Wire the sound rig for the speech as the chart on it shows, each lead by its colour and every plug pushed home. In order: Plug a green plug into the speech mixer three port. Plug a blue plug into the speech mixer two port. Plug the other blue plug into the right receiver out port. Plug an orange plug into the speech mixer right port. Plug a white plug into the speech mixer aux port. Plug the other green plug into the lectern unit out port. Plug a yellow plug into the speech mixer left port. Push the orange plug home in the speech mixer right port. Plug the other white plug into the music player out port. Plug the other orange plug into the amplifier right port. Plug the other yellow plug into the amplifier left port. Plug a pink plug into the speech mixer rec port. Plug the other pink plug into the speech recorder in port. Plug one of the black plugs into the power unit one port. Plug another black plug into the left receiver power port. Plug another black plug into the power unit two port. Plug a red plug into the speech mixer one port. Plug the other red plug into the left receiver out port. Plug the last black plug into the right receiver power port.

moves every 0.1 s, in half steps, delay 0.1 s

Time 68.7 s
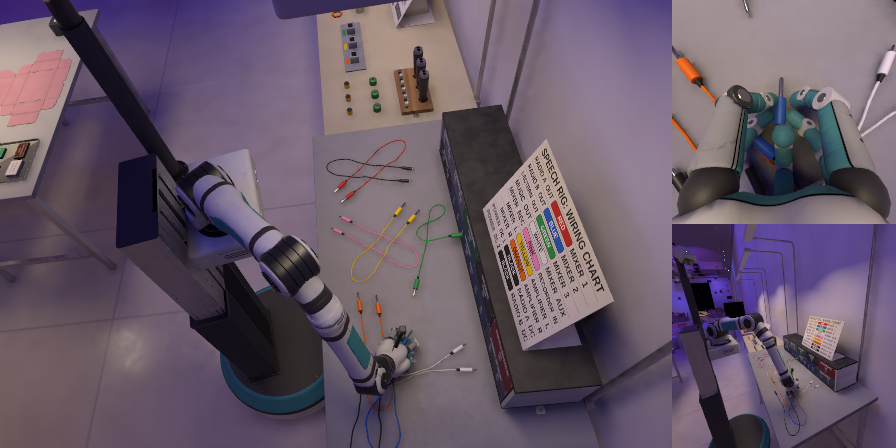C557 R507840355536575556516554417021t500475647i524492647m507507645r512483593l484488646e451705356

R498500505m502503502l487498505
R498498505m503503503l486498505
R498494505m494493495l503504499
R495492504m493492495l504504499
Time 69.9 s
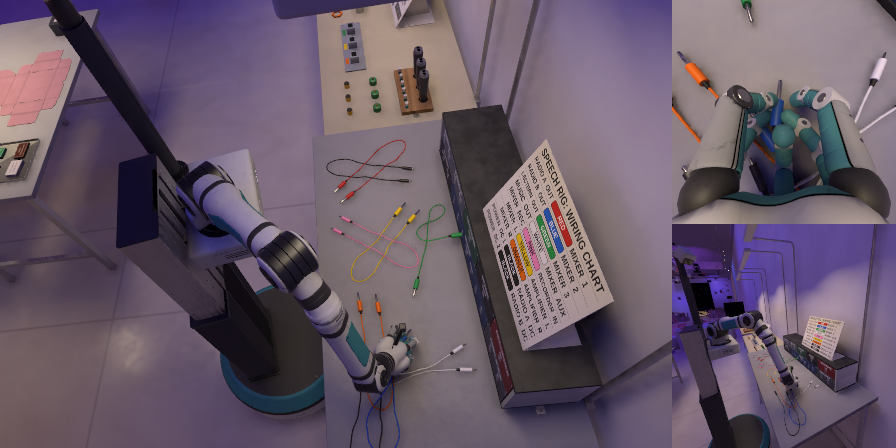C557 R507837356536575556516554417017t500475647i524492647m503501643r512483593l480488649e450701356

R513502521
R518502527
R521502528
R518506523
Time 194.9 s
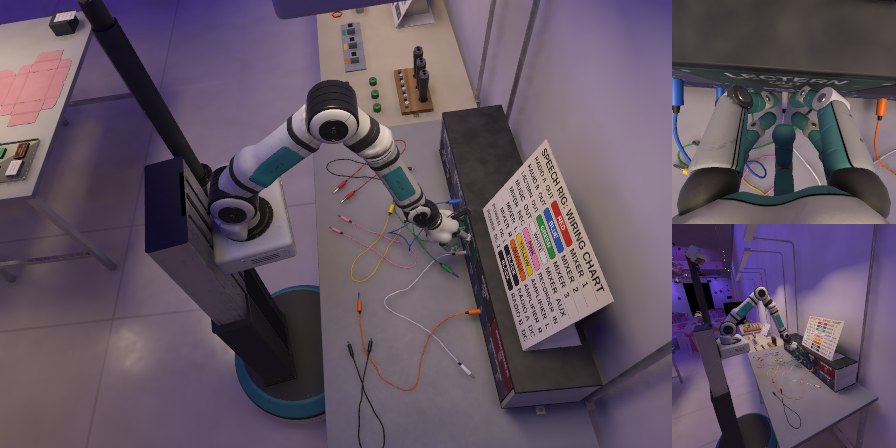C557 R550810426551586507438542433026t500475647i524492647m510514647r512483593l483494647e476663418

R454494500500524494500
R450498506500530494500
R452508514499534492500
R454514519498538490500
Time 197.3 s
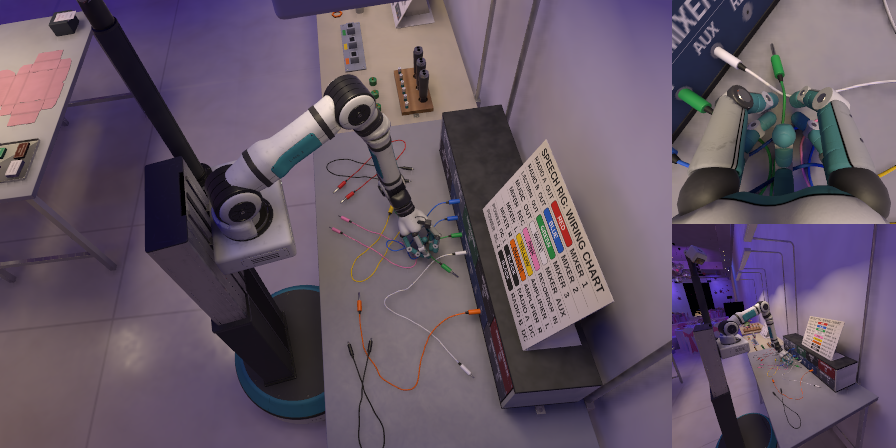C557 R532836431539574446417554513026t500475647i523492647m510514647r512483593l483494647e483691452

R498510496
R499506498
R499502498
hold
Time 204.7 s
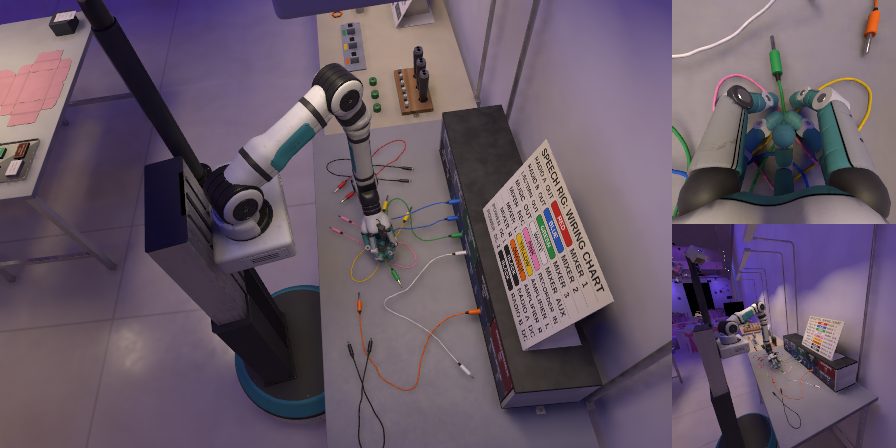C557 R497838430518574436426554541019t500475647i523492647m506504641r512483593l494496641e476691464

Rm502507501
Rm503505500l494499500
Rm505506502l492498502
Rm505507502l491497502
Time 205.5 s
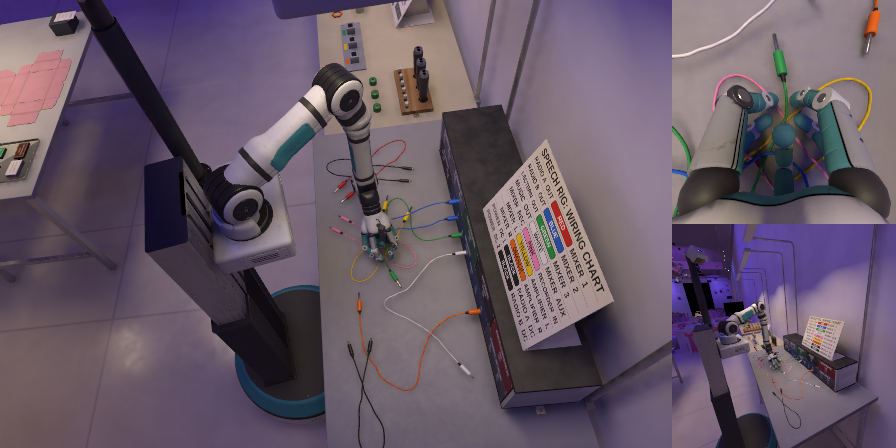C557 R497838430518574436426554541030t500475647i523492647m514519645r512483593l477492645e476691464

hold
Rm496495501l506502501
Rm496495501l506502501
hold
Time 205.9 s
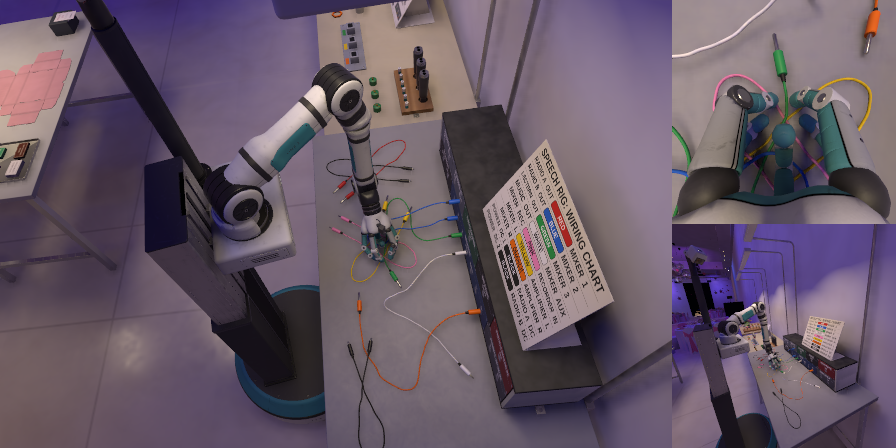C557 R497838430518574436426554541032t500475647i523492647m515521647r512483593l475492647e476691464

Rm496495499l506502499
hold
hold
hold
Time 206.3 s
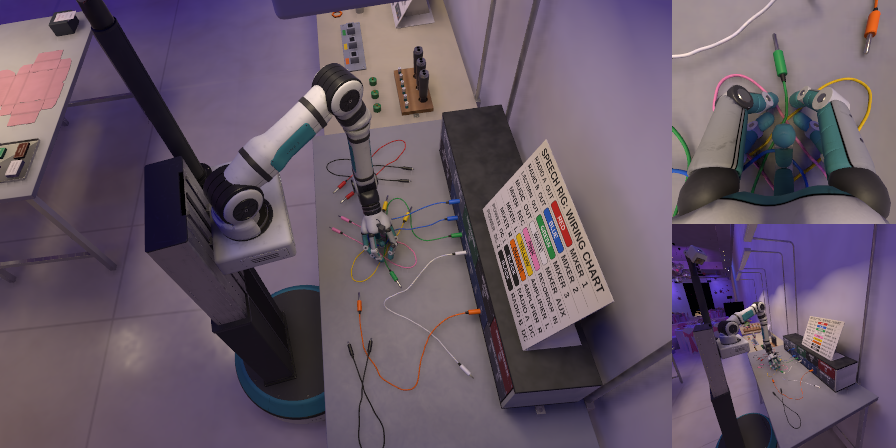C557 R497838430518574436426554541027t500475647i523492647m511516647r512483593l481494647e476691464

Rl501500500
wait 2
R500484494500498500500
R501472487500496500500
R505474472500490500500
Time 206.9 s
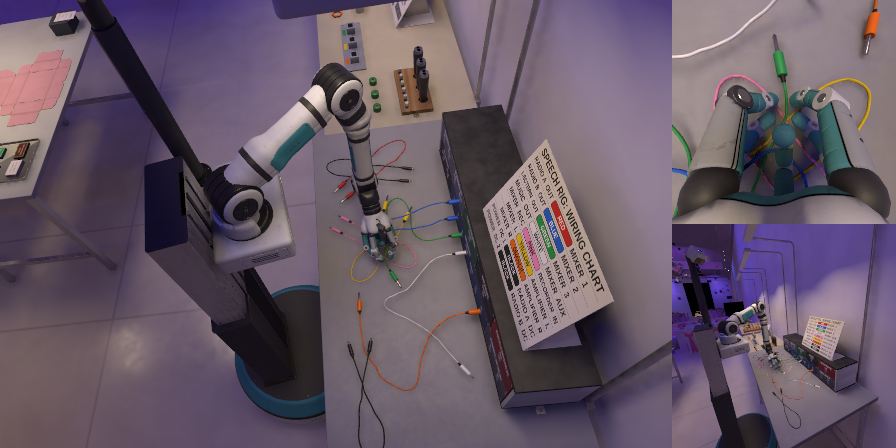C557 R497836430519574436426553540027t500475647i523492647m510515646r512483593l482494647e475688462

R513482453500482500500
R519492442499476498500
R520502440499476498500
R514510455500484500500
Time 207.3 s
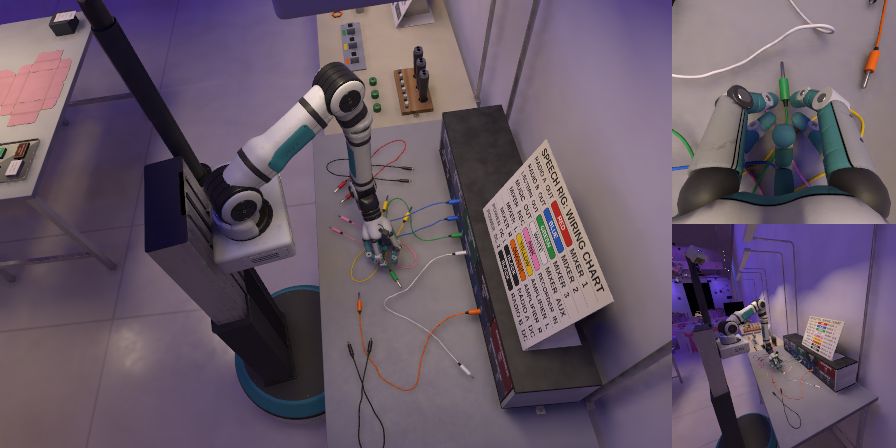C557 R501833420528574439421554529027t500475647i524492647m510515646r512483593l482494647e480686454

R507514471
R503518486
R500522496
R499520498
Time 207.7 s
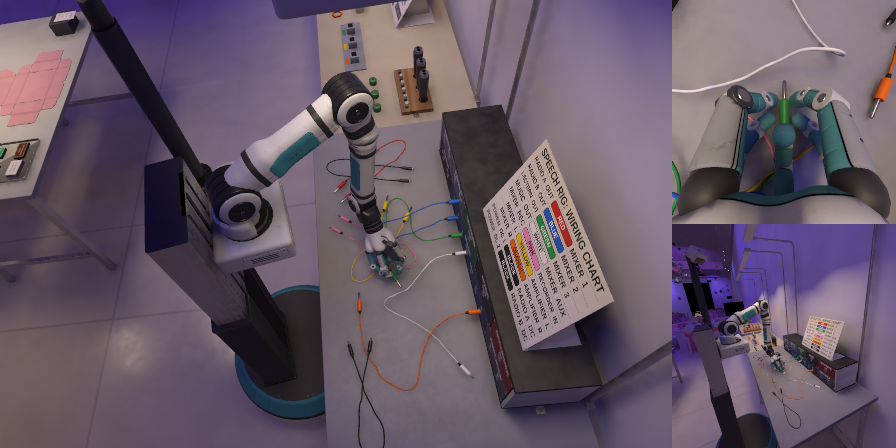C557 R503837415530574440419553526027t500475647i523492647m510515646r512483593l482494647e483690452

R498516496
R498512496
R498508496m500502501l499502501
Rm499505503l496504502
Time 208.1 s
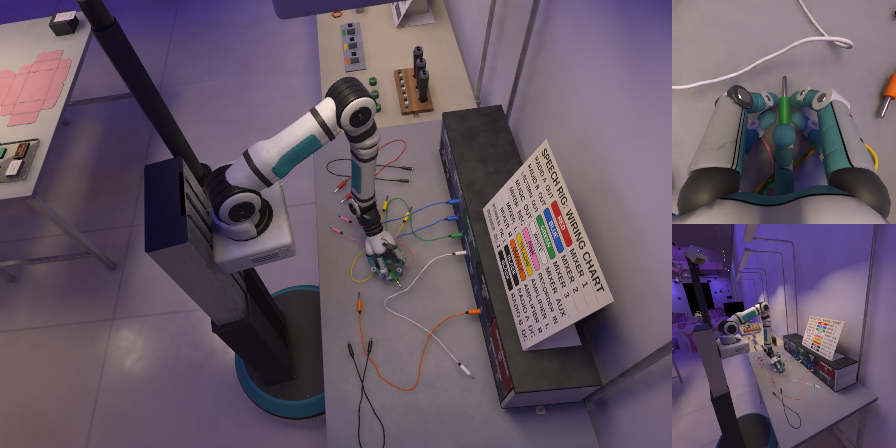C557 R503840415531574440420554525026t500475647i523492647m512512645r512483593l485492645e484693452

Rm498507503l493507503
Rm496509503l491508503
Rm496512504l489507504
Rm497513504l487506504
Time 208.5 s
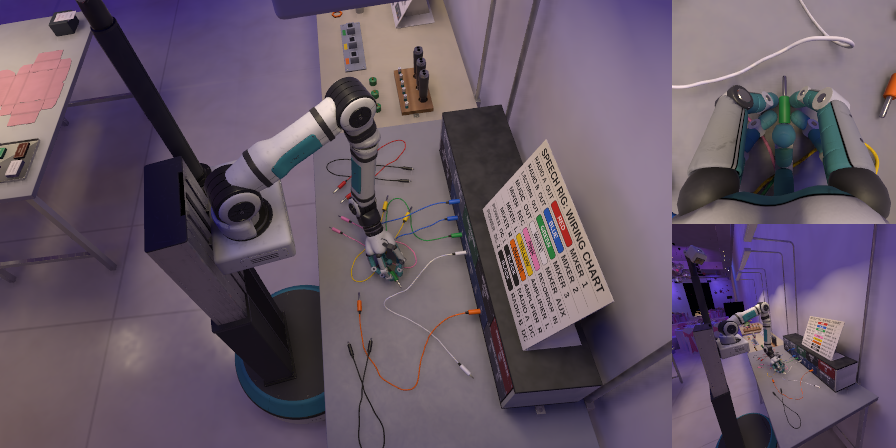C557 R503840415531574440420554525025t500475647i523492647m511512646r512483593l485493646e484692452

hold
hold
Rm496496500l505503500
Rm492490493l511505493
Rm492491493
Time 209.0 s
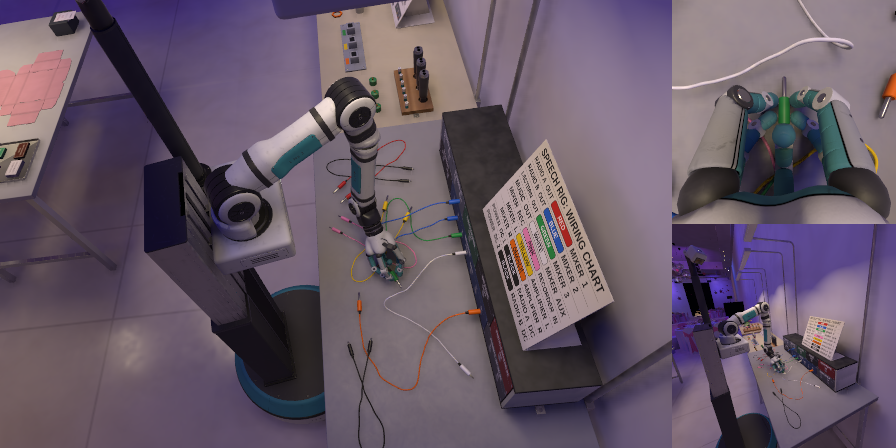C557 R503840415531574440420554525024t500475647i523492647m510509646r512483593l488493646e484693452

Rm493495495l506506495
Rm492497496
Rm492498497
Rl505506497
hold
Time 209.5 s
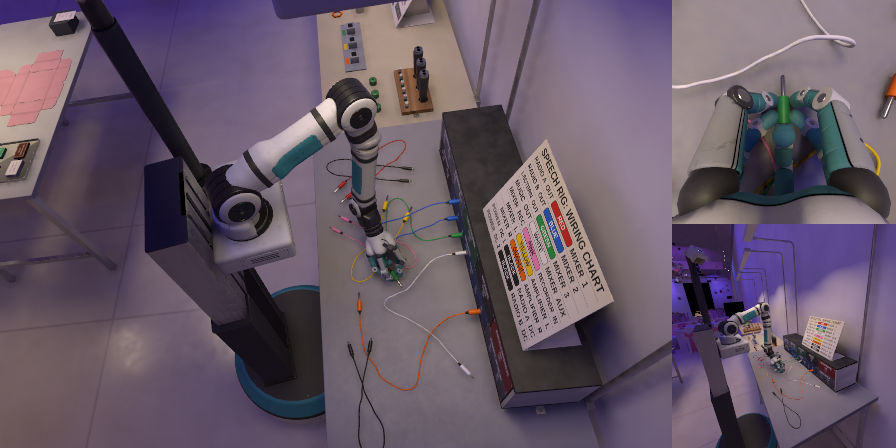C557 R503841414531574440420554525023t500475647i523492647m510508644r512483593l489493644e484693452

hold
R497498497
R497496497
R497492497
R497488497
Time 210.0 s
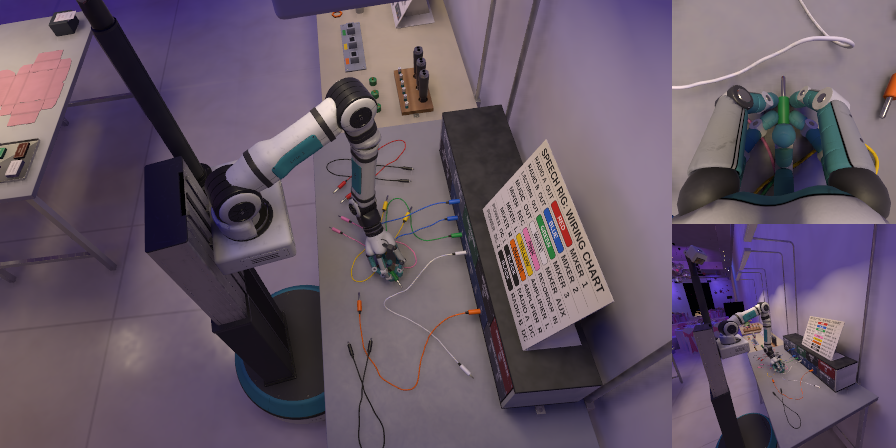C557 R503840414531574440420554525023t500475647i523492647m508510645r512483593l487494645e484692452

R498480496
R500470496
R501452497500496500500
R503438501500488500500
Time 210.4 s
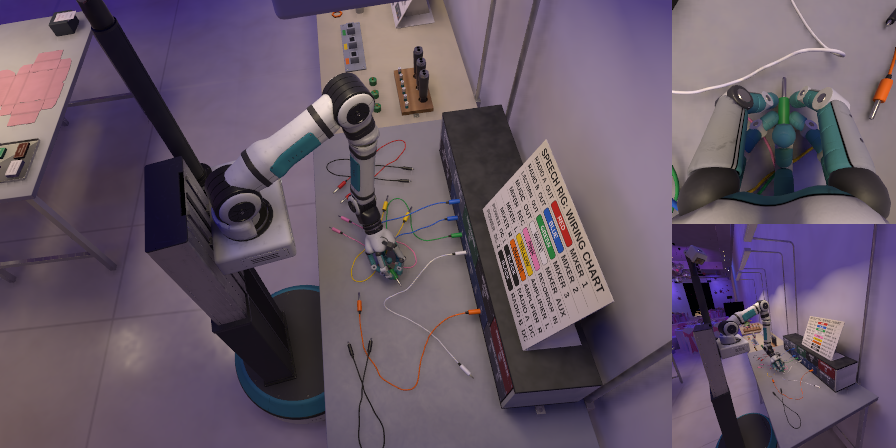C557 R503833414531574441419554525024t500475647i523492647m508511645r512483593l487495645e481685450

R511436506500472500500
R522444510500456500500
R530452514500446500500
R535458516500444500500
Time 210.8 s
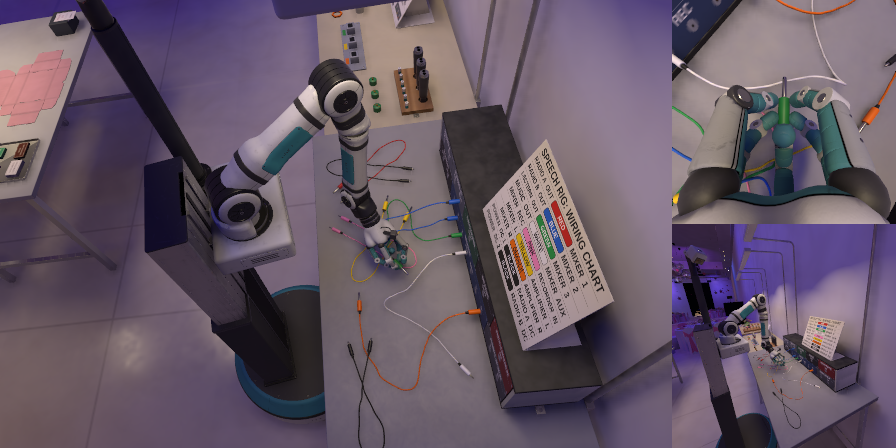C557 R507822417545574450416553504024t500475647i524492647m508511645r512483593l487495645e477675447

R541462515502444499500
R546468516502442499500
R550472516502442499500
R556476514501442497500
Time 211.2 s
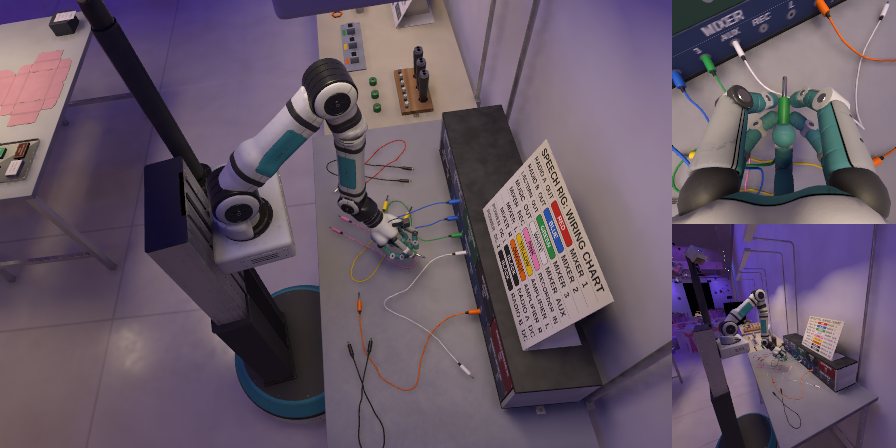C557 R519813422563575478424553464024t500475647i524492647m508511645r512483593l487495645e475665434

R560482508502444499500
R562488504502448499500
R571492503500462500500
R577496503500480500500
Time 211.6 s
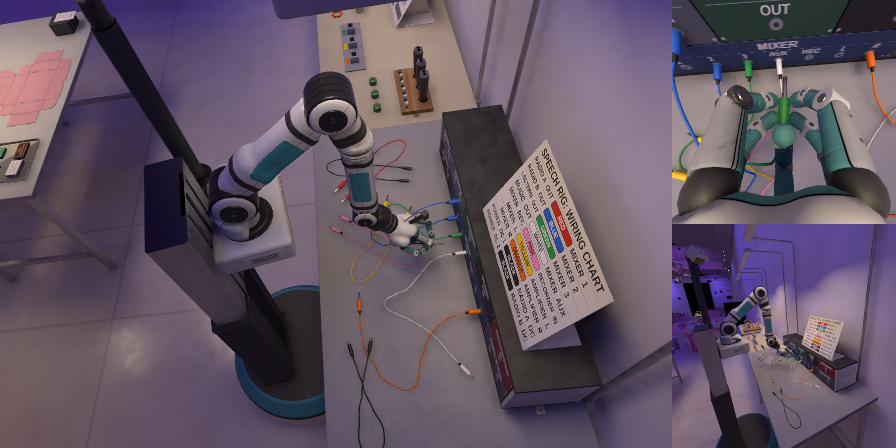C557 R533811425567575502442553438024t500475647i524492647m508511645r512483593l487495645e476664422

R566498503502492499500
R546498502
R522496502
R504498500
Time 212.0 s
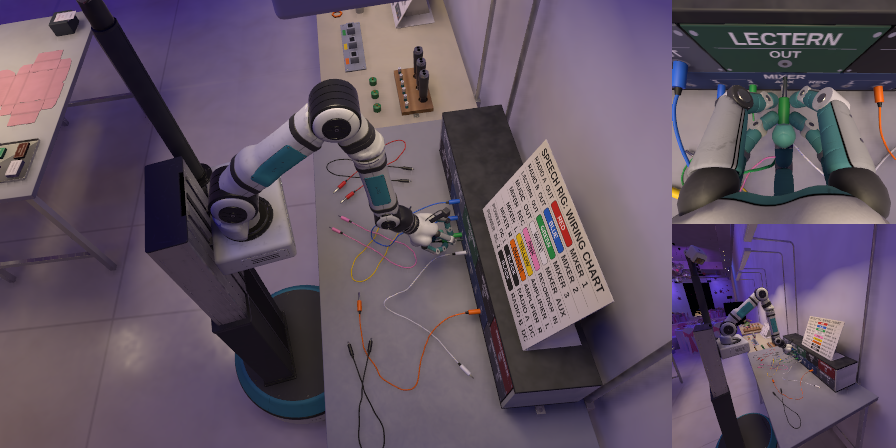C557 R544810426567574504444554437024t500475647i524492647m508511645r512483593l487495645e478665420

hold
R499498498
hold
R506498498500496500500
R512498497500492500500
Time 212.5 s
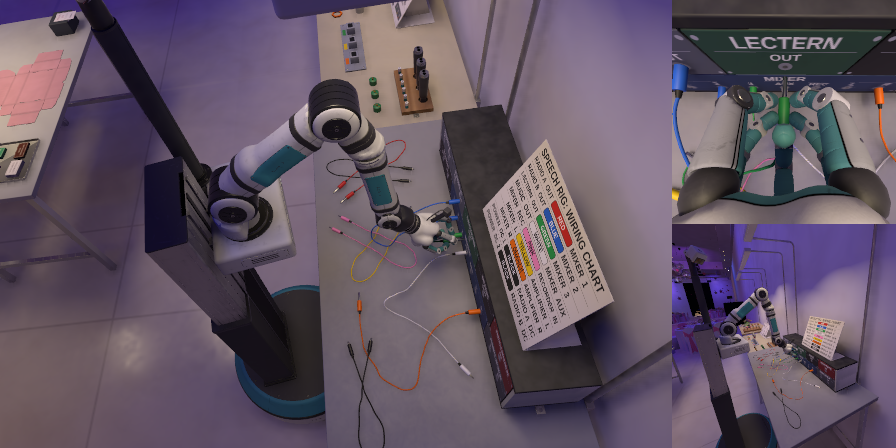C557 R544810426567574505445554436024t500475647i524492647m508511645r512483593l487495645e478666420

R512498497
R510498498500498500500
R508498499
R506498498
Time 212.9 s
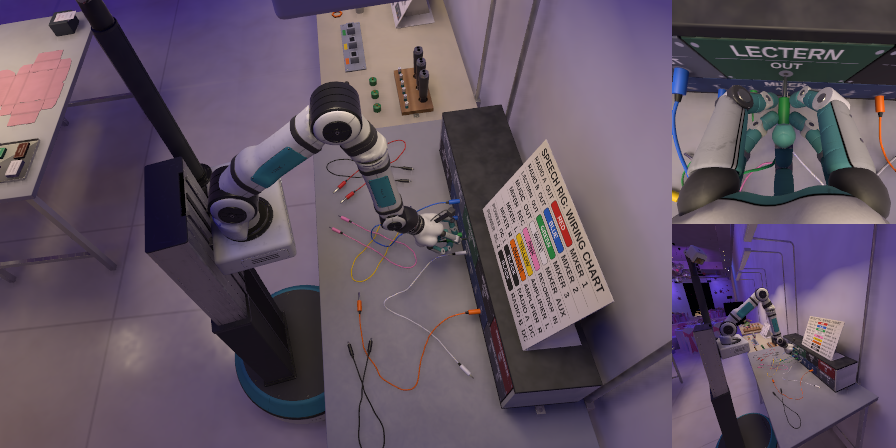C557 R547810426566574507447554435024t500475647i524492647m508511645r512483593l487494645e478666419

R504500498
R504500498
hold
hold
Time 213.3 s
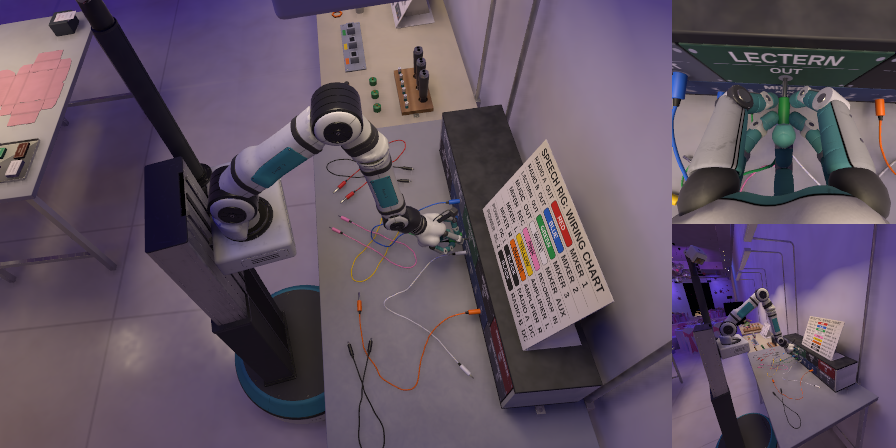C557 R548811426566574507447554435024t500475647i524492647m508511645r512483593l487494645e479666419

hold
R504496500
R509496501
R511496500
R508498499
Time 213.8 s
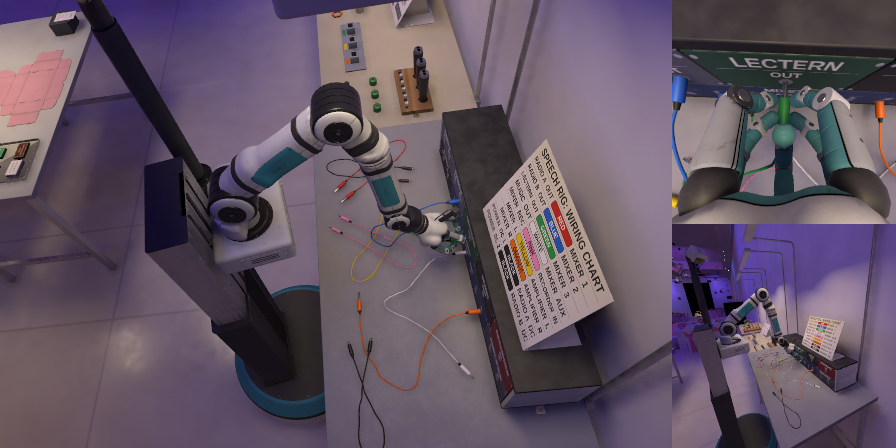C557 R550810426566574507447554435024t500475647i524492647m508511645r512483593l487494645e479667419

R506496498
hold
hold
R502498499
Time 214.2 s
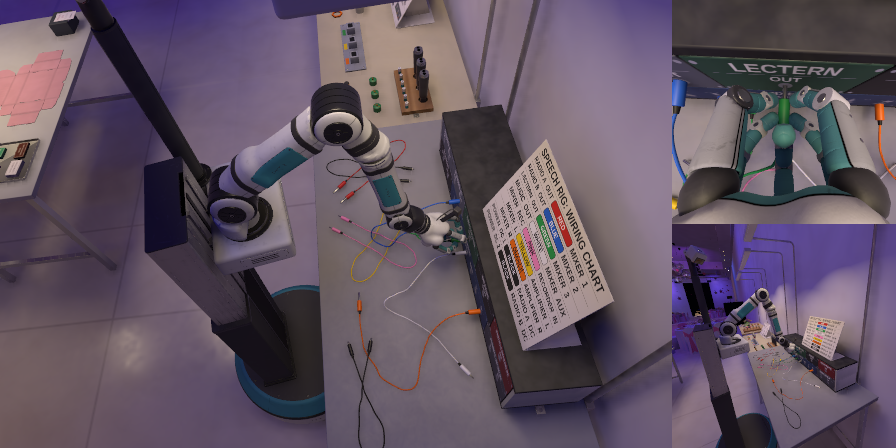C557 R551810426566575507447553434024t500475647i524492647m507512645r512483593l486496645e479667419

Rm504505500l494498500
hold
hold
Rm504505500l494498500
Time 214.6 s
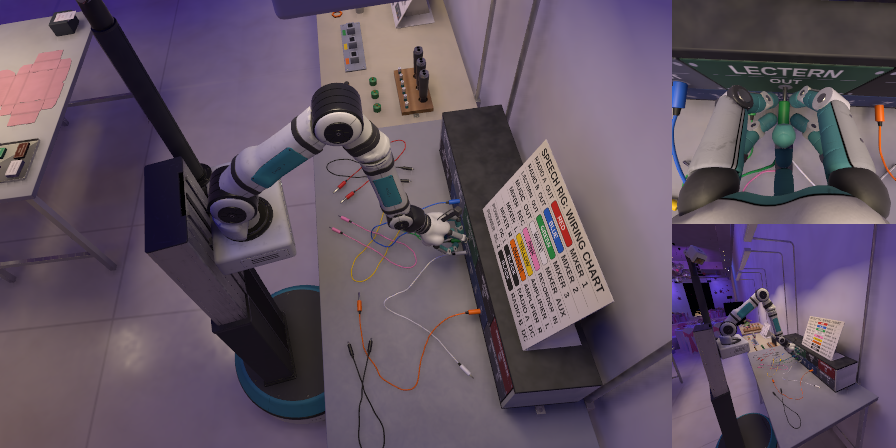C557 R551810426566574507447554435027t500475647i524492647m509516645r512483593l482495645e479667419

Rm503503501l496498501
Rm503501501l498499501
hold
Rl500500501
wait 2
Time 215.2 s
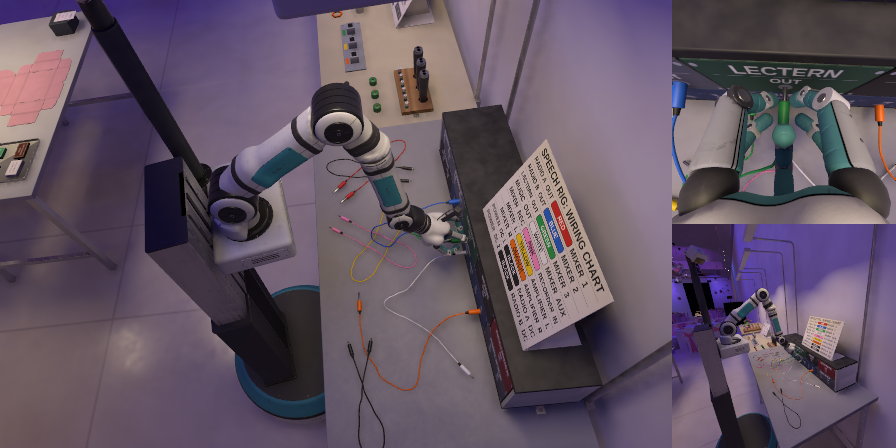C557 R551810426566574507447554435030t500475647i524492647m513518646r512483593l478493646e479667419

R486504497500502500500l501500500
R472510496500504500500
R467512499500504500500
R470510500500504500500
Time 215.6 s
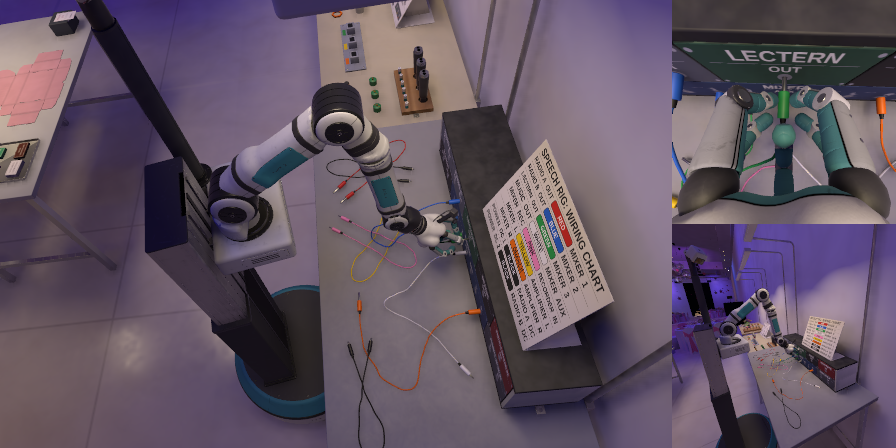C557 R547812426566575506445554436030t500475647i524492647m513518646r512483593l479493646e479667419

R480506500
hold
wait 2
Rm496495500l506502500
Rm495493498l508503498
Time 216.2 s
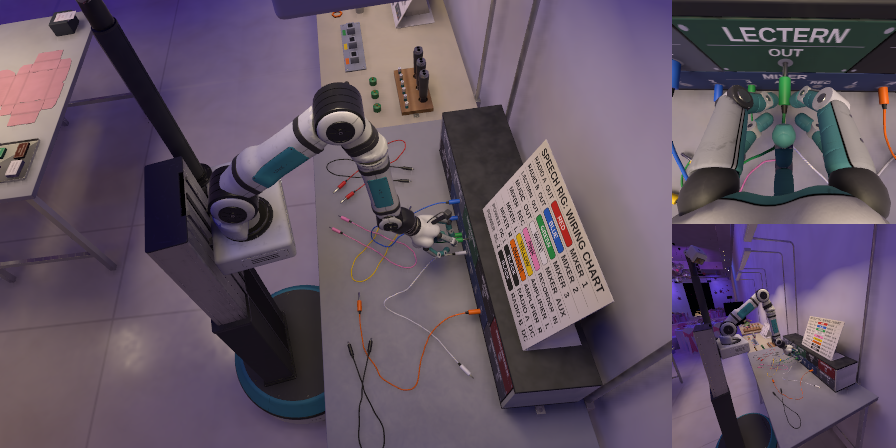C557 R544813426566575505444553436030t500475647i524492647m513518646r512483593l479493646e480668420

Rm495493498l509503497
Rm494492496l510503495
Rm494492496l510503496
Rm494492496l509503496
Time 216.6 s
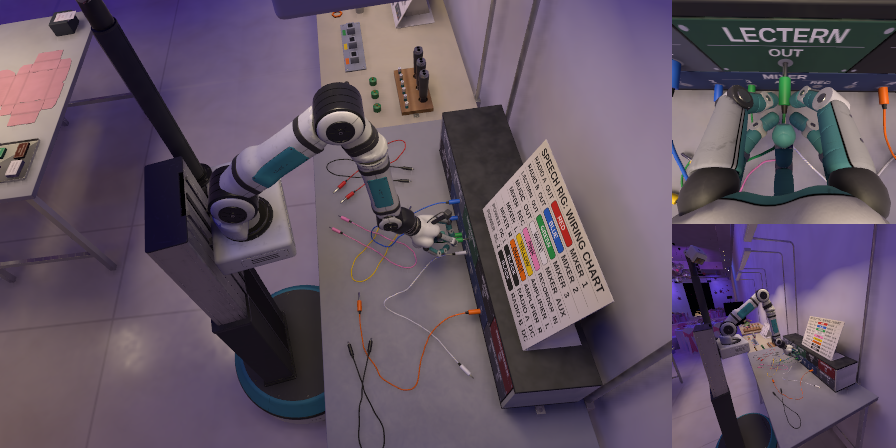C557 R544813426566575505444553436023t500475647i524492647m507510644r512483593l489496643e479668420

Rm495492496l508503496
Rm494492495l509503495
hold
Rm493492494l509504495
Rl509504494
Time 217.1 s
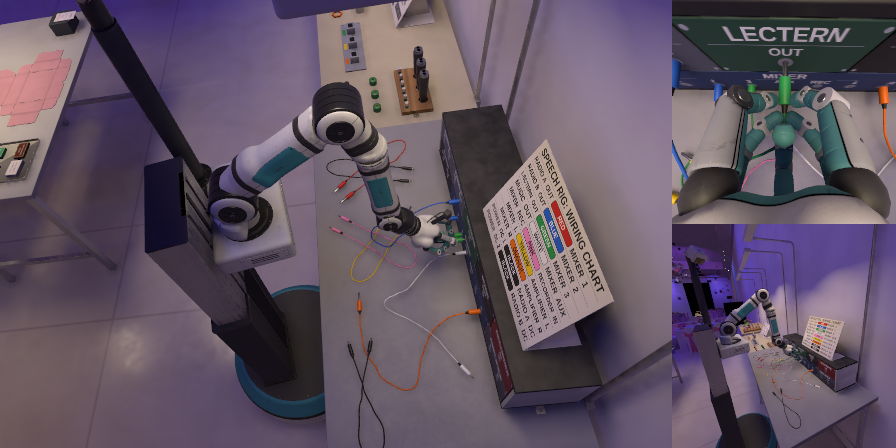C557 R544813426566575505444553436020t500475647i524492647m506506643r512483593l493496642e479668420

hold
Rl510504494
R506492500
R513488499
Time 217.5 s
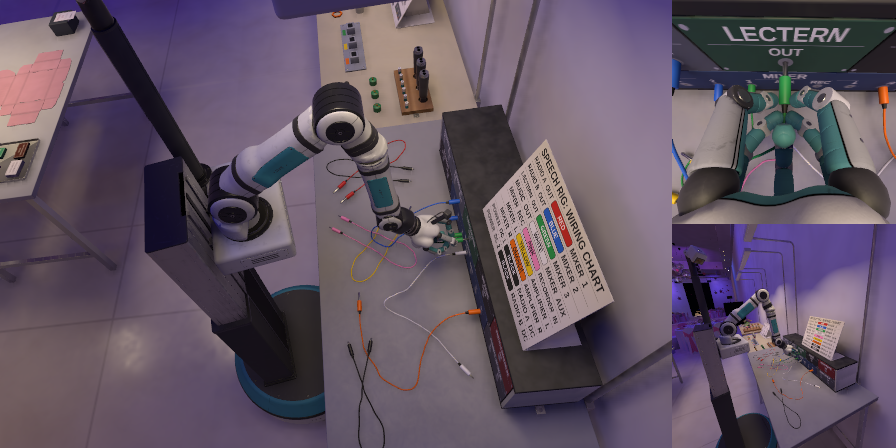C557 R544813426566575505444553436020t500475647i524492647m506506643r512483593l493496643e479667420

R519490499
R523494499m492491493l510504493
R523496499m492491492l511505492
R526496500
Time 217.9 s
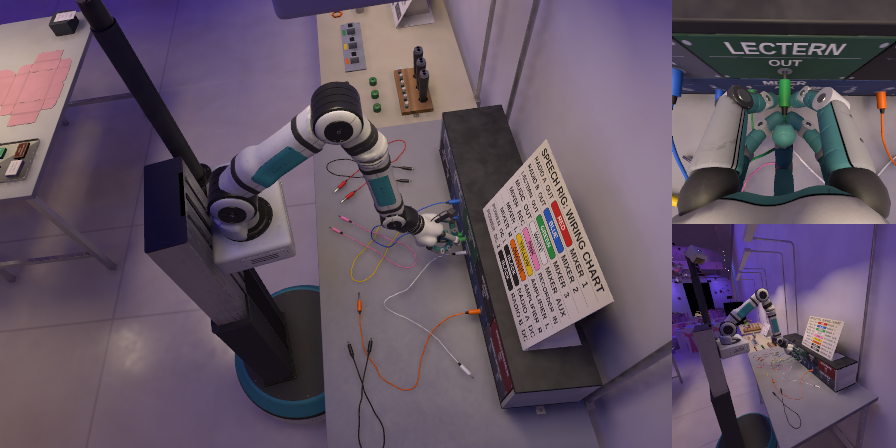C557 R547812426566575505444553436021t500475647i524492647m505508644r512483593l492499643e479667420

R529496501l512502492
R527496502
R525496503
R524496501m495488493
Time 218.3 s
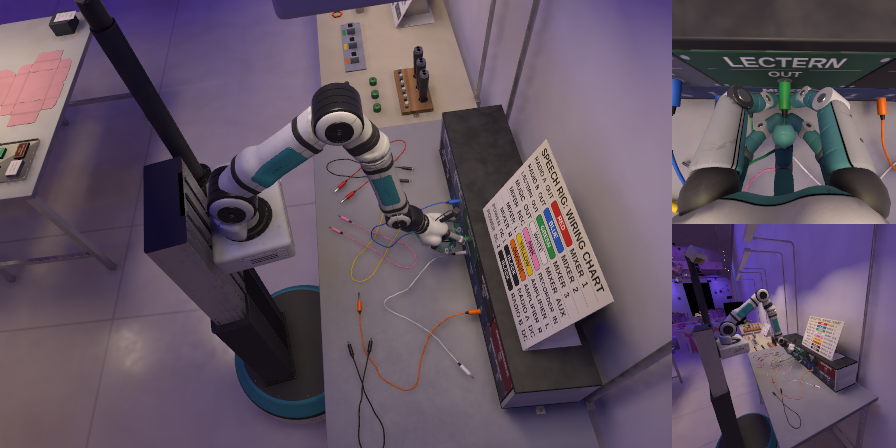C557 R550812426566575505444553436021t500475647i524492647m504509643r512483593l491500642e480668420

hold
R517496499
R504496500
R493494499
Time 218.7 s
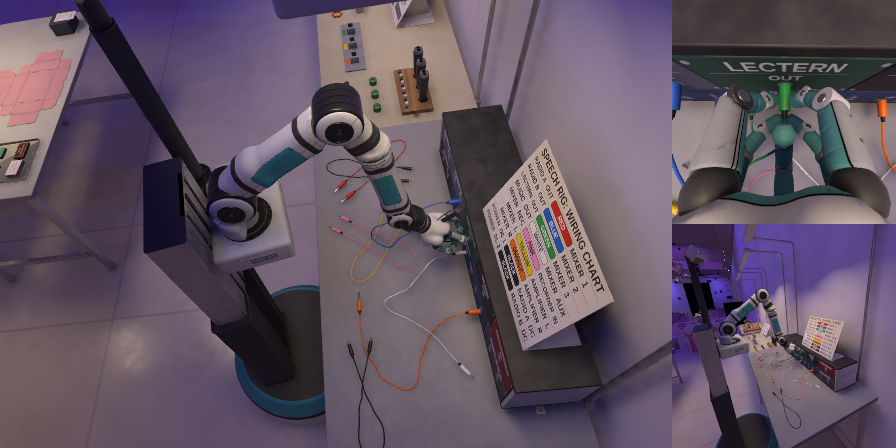C557 R551812426566575505444553436022t500475647i524492647m503510643r512483593l490501642e480668420

R495496498
hold
Rm493490493l512503492
hold
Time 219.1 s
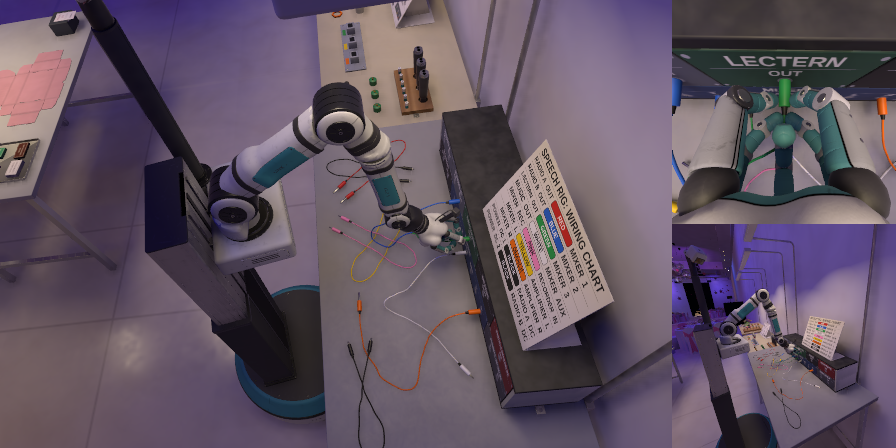C557 R549812426566575505444553436021t500475647i524492647m505508643r512483593l492498642e480668420

Rm504505500l494497503
Rl491496504
hold
Rm505506501
Rm503504502
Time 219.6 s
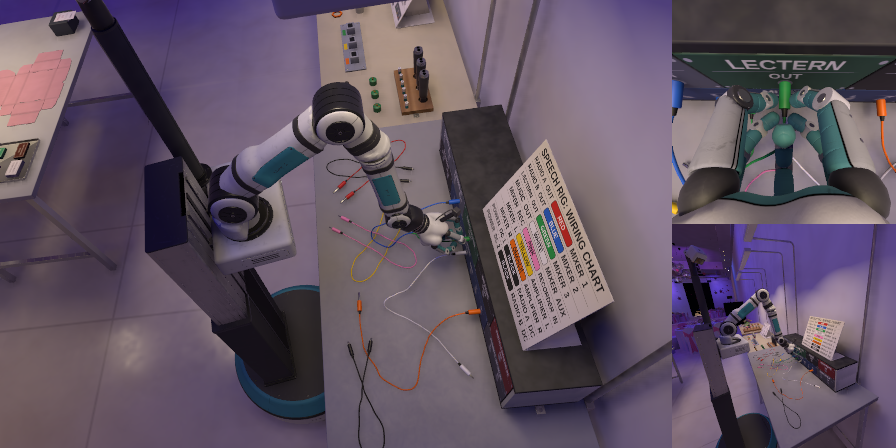C557 R550811426566575505444553436024t500475647i524492647m508512643r512483593l485495646e479667420

Rm502502503
hold
hold
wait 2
R490488498
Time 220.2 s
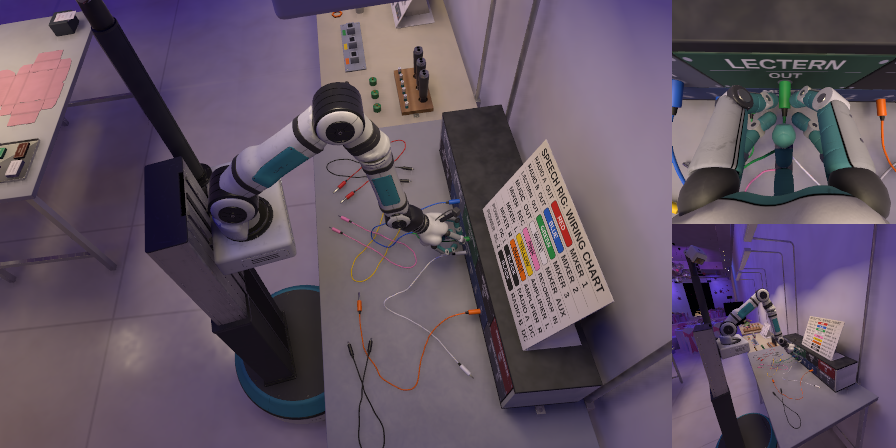C557 R550811426566575505444553436027t500475647i524492647m511515646r512483593l483494646e479667420

R479476496
R455466495
R430464493500498500500
R413470493500484500500
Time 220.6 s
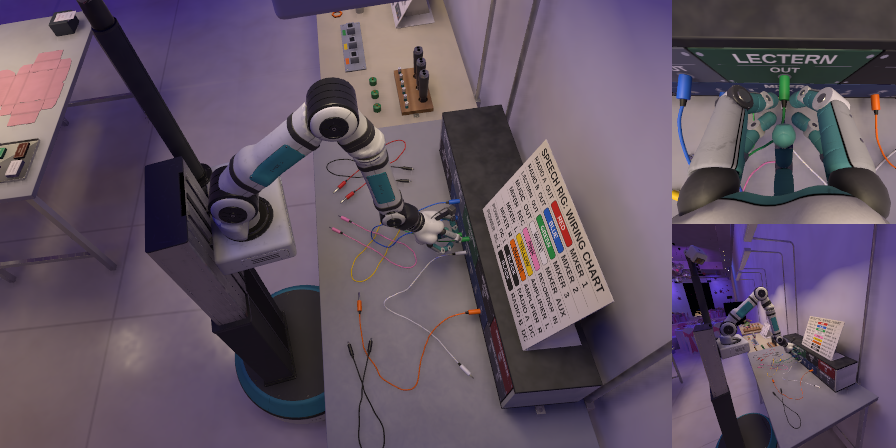C557 R543806426566575505445553436027t500475647i524492647m511515646r512483593l483494646e473660419

R408482497500466500500
R413494510502450499500
R420502527502440499500
R426510540500436500500
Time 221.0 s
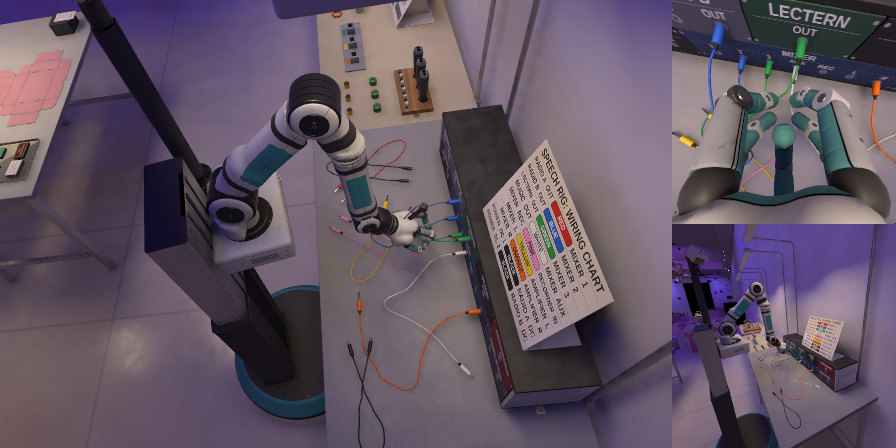C557 R523803428563574524465554423027t500475647i524492647m510515646r512483593l483494646e469656412

R432516550500436500500
R439520556501436502500
R445522560503436501500
R448526563503434501500
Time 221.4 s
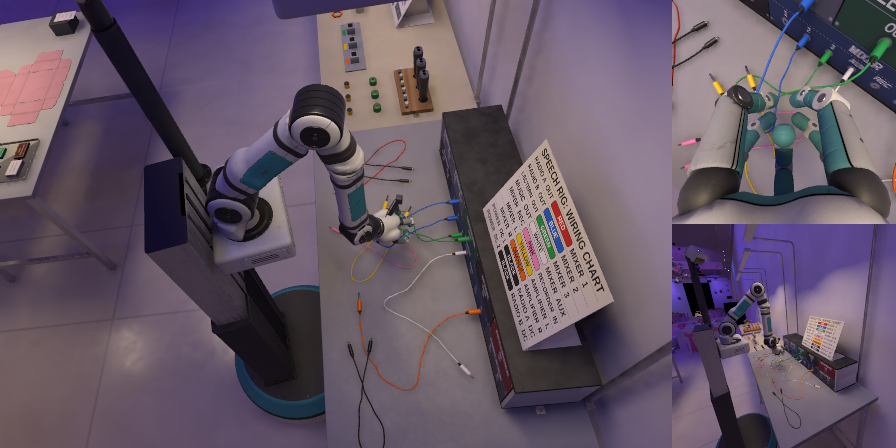C557 R508806440545575549505553415027t500475647i524492647m510515646r512483593l483494646e473660409

R452526566500436500500
R454526567500448500500
R455526564501462502500
R471526551501480502500
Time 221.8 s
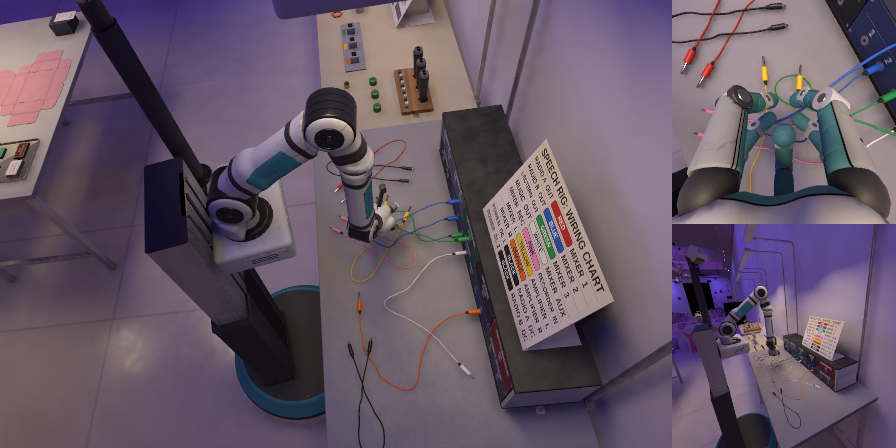C557 R497812455520575563539553425027t500475647i524492647m510515646r512483593l483494646e478665416

R489524535502492499500
R496514517502498499500
hold
hold
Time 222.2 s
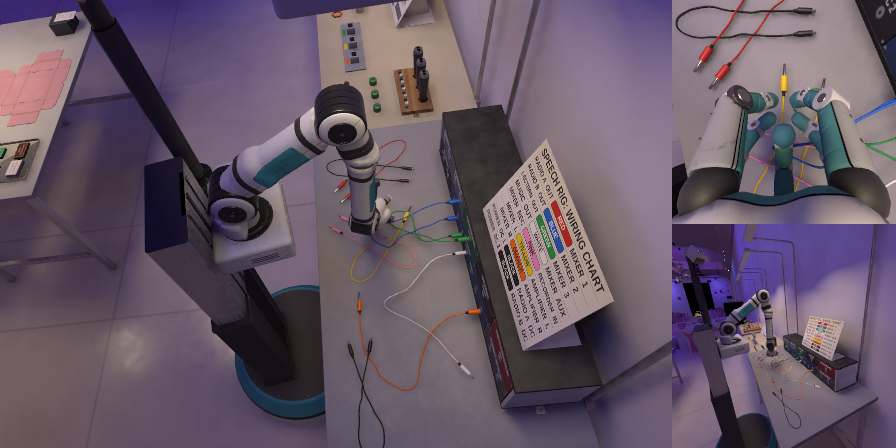C557 R495817462516574565543554428027t500475647i524492647m510515646r512483593l483494646e480669420

hold
hold
R502504504
R503512512
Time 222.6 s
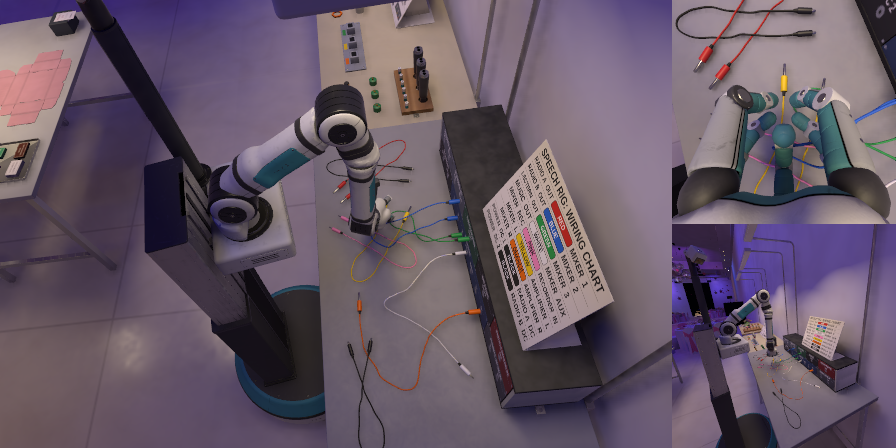C557 R495817462516574565543554428027t500475647i524492647m510515646r512483593l483494646e480669420

R507530532
R511548552500502500500
R512556560
R510552554
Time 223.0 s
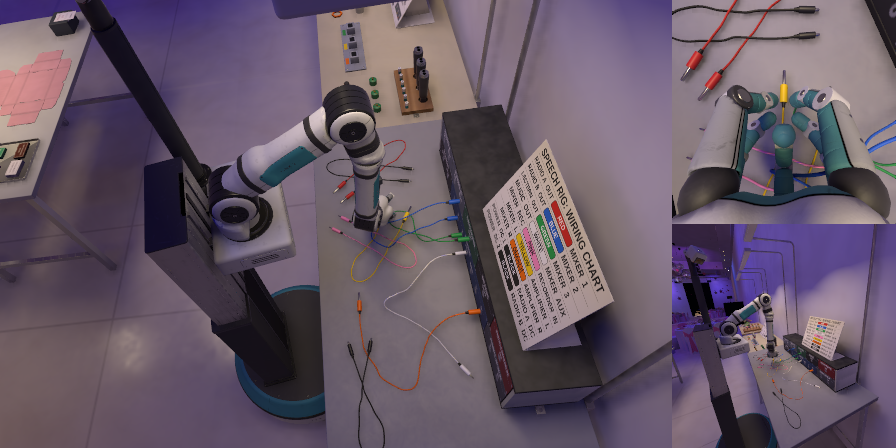C557 R498827472516575565542554427027t500475647i524492647m510515646r512483593l483494646e485679431

R505546539
R504540524
R502534510
R498528501499502498500
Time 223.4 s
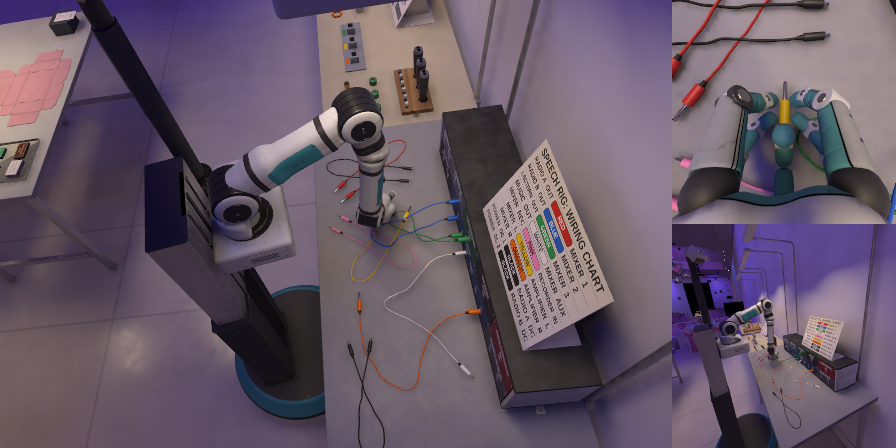C557 R499837479516574565542554427027t500475647i524492647m510515646r512483593l483494646e488689437

R497520499
R499512498
R498508496
R498506496m500501501l498502501
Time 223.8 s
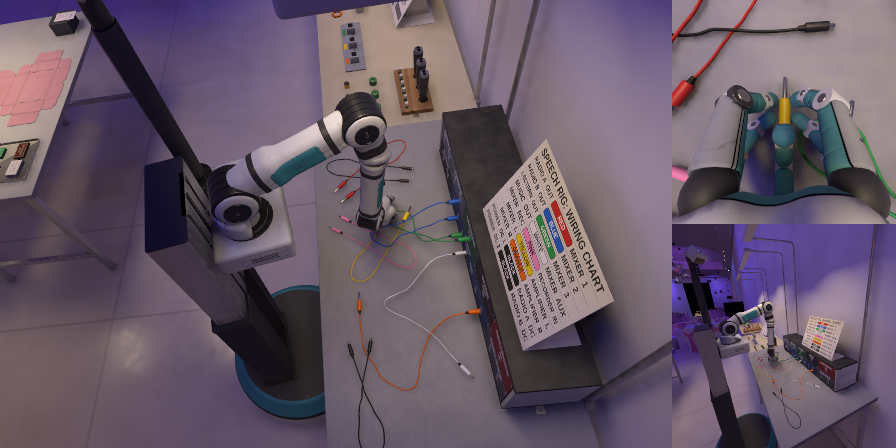C557 R499840479517575564542553427026t500475647i524492647m511513645r512483593l484492646e489692438

Rm499504503l496504502
Rm497505502l494507502
Rm496508503l492508503
Rm496511503l491508503
Rm491499499l503509499
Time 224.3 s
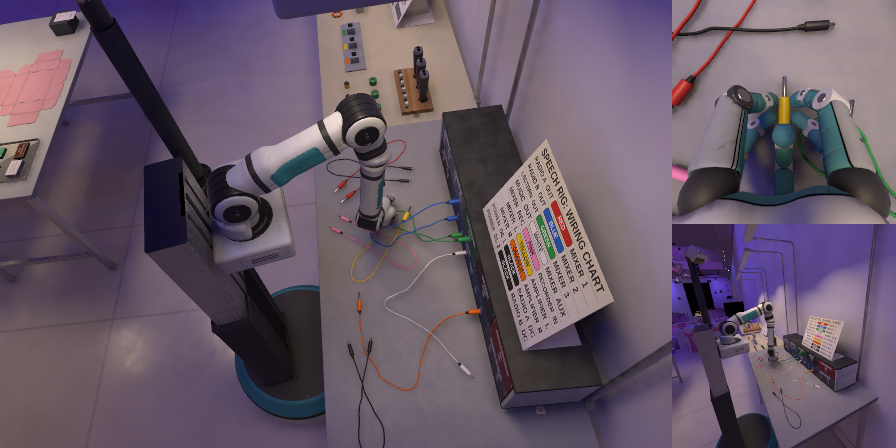C557 R499840479518574565542553427026t500475647i524492647m511512646r512483593l484492646e489692438

Rm489492493l511509493
Rl510509493
Rm492496495l505507495
Rm492498497l504508497
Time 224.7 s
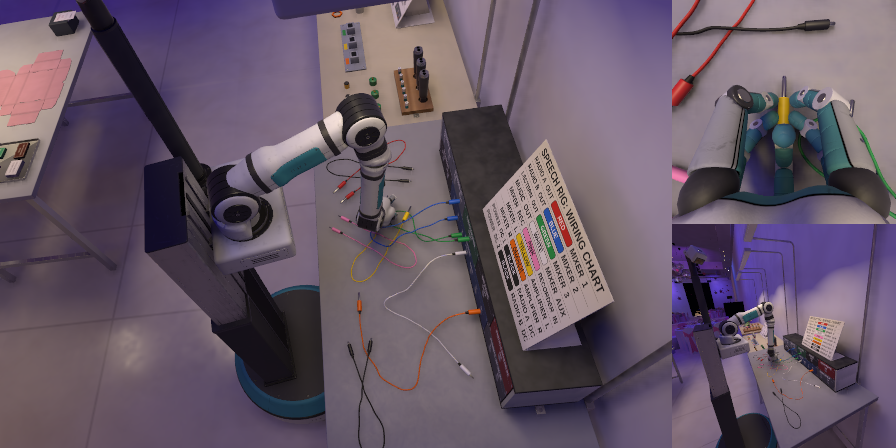C557 R499840479518574564542553427023t500475647i524492647m508510644r512483593l487494644e489692438

Rm493499497l503508497
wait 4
R497500497
R497498497
R498494496
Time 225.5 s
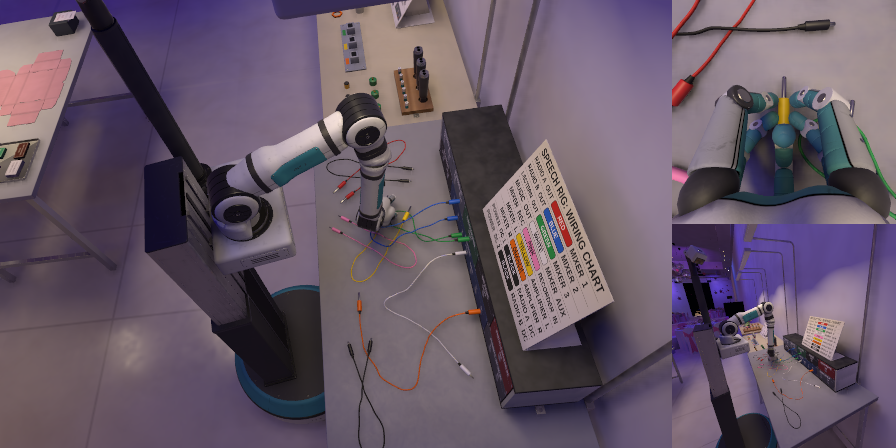C557 R499840479518575564542553427024t500475647i524492647m508511644r512483593l487495644e489692438

R498488496
R497476497
R488464496m493494495l507505495
R459458491l509505494
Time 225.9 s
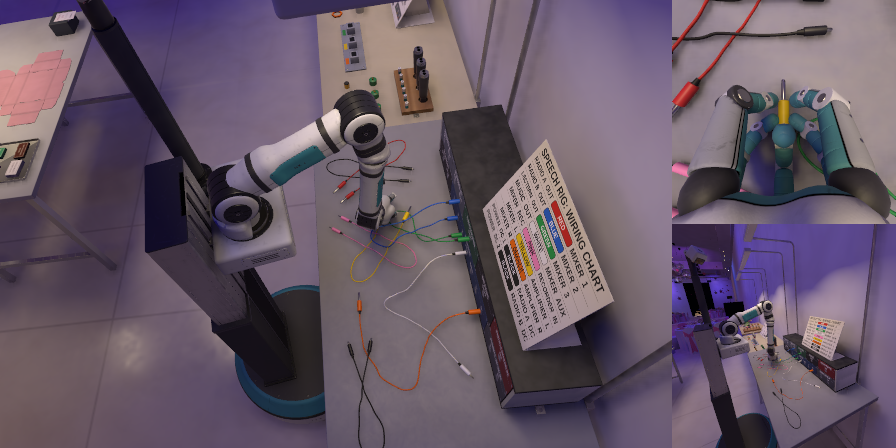C557 R498835479518575564542553427024t500475647i524492647m507513645r512483593l485498645e487687438

R432456483m492493494l509506494
R416466470l509506494
R413478454l510507494
R428484431l510507493
